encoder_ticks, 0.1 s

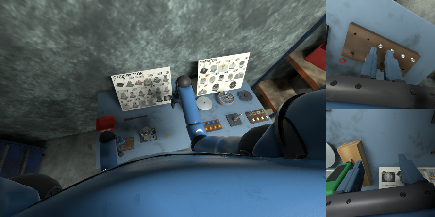R joints -3 9 103 0 -112 -9, 478 -195 195, 0 0 -100, -20 98 0, 70. L joints 5 -20 108 0 -88 11, 308 236 65, 0 0 -100, -27 96 0, 19. Torso joints 844. Base. Camera 92 -13 931, 45 -9 -89, -20 -98 0
2015,2145,3222,2050,777,1947,70,2104,1823,3277,2046,1044,2170,19,844,0,0,2048

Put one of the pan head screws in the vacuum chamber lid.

2015,2145,3221,2049,778,1947,70,2103,1826,3269,2046,1049,2171,19,844,0,0,2048
